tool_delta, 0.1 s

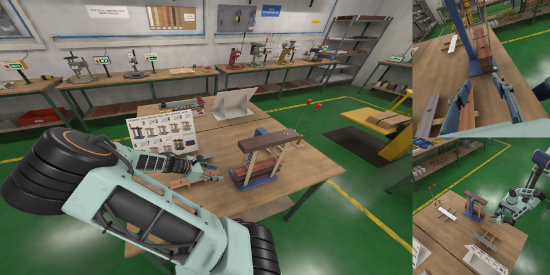R 51 584 435, 76 59 28, 34 0 -94, 60. Base. Head -20 39. Camera 718, 0 63 78, 100 0 0

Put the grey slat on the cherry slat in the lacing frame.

R469464474499497501500 B500500500
